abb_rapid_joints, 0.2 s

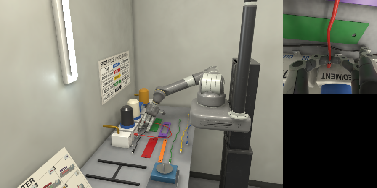R joints 98 91 68 112 -123 56 -86, 512 -321 829, 40 1 -92, -2 100 0, 1, tips 0 -14 156, 30 103 174, 0 10 158, -30 102 173. Torso joints 860. Base. Camera 130 1209 1570, 25 -92 -30, -97 -25 -3
MoveAbsJ [98.3,91.2,67.8,112.5,-122.9,55.7,-85.7], vmax, fine, tool0;
g_MoveTo 0.5;
Set_thumb [0.0,-13.9,156.1];
Set_index [30.3,102.7,173.6];
Set_middle [0.0,9.9,158.4];
Set_ring [-30.3,102.4,173.1];
Set_torso [860.0];
Set_base [0.0,0.0,0.0];

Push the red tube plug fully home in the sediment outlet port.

MoveAbsJ [98.7,91.6,67.6,112.8,-123.6,55.8,-85.5], vmax, fine, tool0;
g_MoveTo 0.0;
Set_thumb [0.0,1.7,147.1];
Set_index [30.3,107.8,170.1];
Set_middle [0.0,-14.9,141.9];
Set_ring [-30.3,98.9,175.0];
Set_torso [865.8];
Set_base [0.2,0.0,0.0];
